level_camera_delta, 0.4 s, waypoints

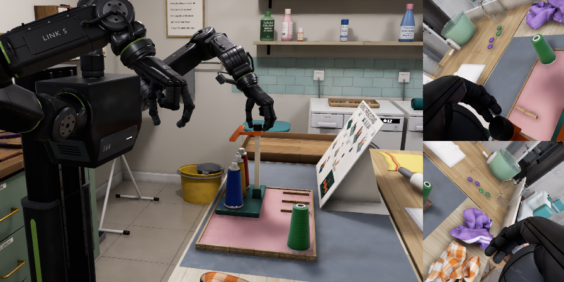R -77 154 754, -2 100 -7, 97 0 -25, 34, tips 13 16 104, 20 63 106, 5 63 105, -8 34 55, -18 33 50. L 133 255 1172, -2 100 1, -78 -2 62, 36, tips 12 -15 104, 20 -64 105, 5 -63 105, -8 -33 55, -18 -33 49. Base. Camera 500, 0 25 97, 100 0 0

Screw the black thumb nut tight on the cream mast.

R500500500500500500500t500500500i499500499m500500500r500500500l500500500 L500498499501384498501t500500500i500500500m500500500r500500501l500500502 B500500500
